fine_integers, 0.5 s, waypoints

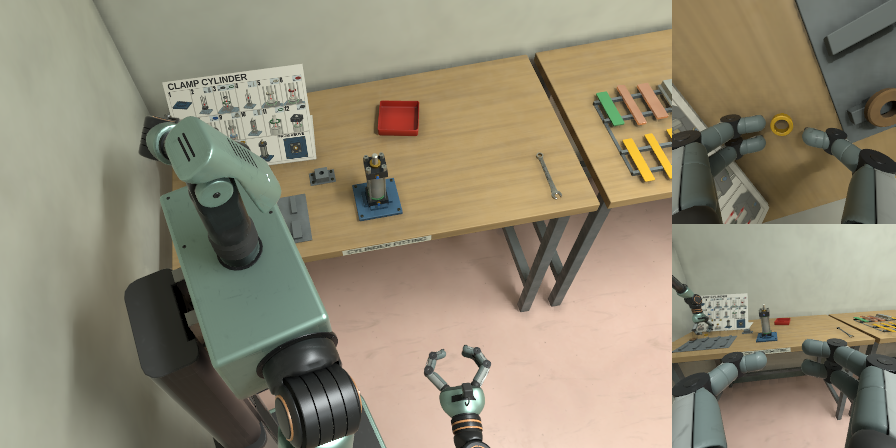R 384 -116 1083, 34 94 -3, 94 -34 0, 34, tips 0 -26 129, 12 25 131, -12 25 131. L 61 697 867, 0 0 -100, -70 -71 0, 35, tips 0 27 129, 12 -26 131, -12 -26 131. Base. Camera 68 -492 2317, 14 53 -84, 92 -39 -9
38369,-11635,108250,-14885,-10467,-14458,3373,0,-2577,12913,1152,2528,13067,-1151,2485,13070,6065,69704,86654,29036,-11915,-26,3546,0,2681,12936,1152,-2572,13072,-1152,-2579,13070,0,0,0

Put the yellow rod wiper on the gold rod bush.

38391,-11623,108247,-14885,-10449,-14452,3414,0,-2568,12915,1152,2571,13050,-1152,2436,13055,6374,69887,85510,29043,-11916,-41,3564,0,2611,12943,1152,-2549,13058,-1151,-2525,13031,2,3,-1
